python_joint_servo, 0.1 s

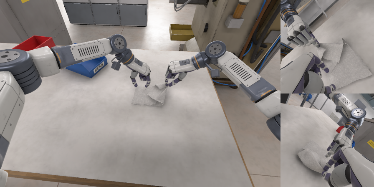R joints 65 33 -58 72 112 -73 -64, 603 -89 51, -1 30 -95, -2 95 30, 0, tips 16 40 123, 17 54 124, 7 45 62, -11 43 56, -22 42 51. L joints 88 26 -96 70 120 -58 -55, 611 40 28, 0 0 -100, -1 100 0, 21, tips 15 -22 124, 15 -72 126, 6 -44 71, -10 -41 64, -22 -39 58. Torso joints 641. Base. Camera 129 6 489, 68 5 -73, 8 -100 0
right.servo_j([1.130, 0.570, -1.006, 1.256, 1.954, -1.268, -1.114])
right.gripper.move(0.000)
right.move_thumb(0.016, 0.040, 0.123)
right.move_index(0.017, 0.054, 0.124)
right.move_middle(0.007, 0.045, 0.062)
right.move_ring(-0.011, 0.043, 0.056)
right.move_little(-0.022, 0.042, 0.051)
left.servo_j([1.530, 0.447, -1.674, 1.230, 2.090, -1.015, -0.954])
left.gripper.move(0.021)
left.move_thumb(0.015, -0.022, 0.124)
left.move_index(0.015, -0.072, 0.126)
left.move_middle(0.006, -0.044, 0.071)
left.move_ring(-0.010, -0.041, 0.064)
left.move_little(-0.022, -0.039, 0.058)
torso.move(0.641)
base.move(0.000, 0.000, 0.000)

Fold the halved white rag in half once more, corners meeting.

right.move_thumb(0.017, 0.057, 0.116)
right.move_index(0.019, 0.038, 0.117)
right.move_middle(0.007, 0.045, 0.063)
right.move_ring(-0.010, 0.043, 0.056)
right.move_little(-0.021, 0.041, 0.052)
left.servo_j([1.533, 0.450, -1.673, 1.236, 2.089, -1.016, -0.949])
left.move_middle(0.006, -0.044, 0.073)
left.move_ring(-0.010, -0.041, 0.066)
left.move_little(-0.022, -0.040, 0.058)
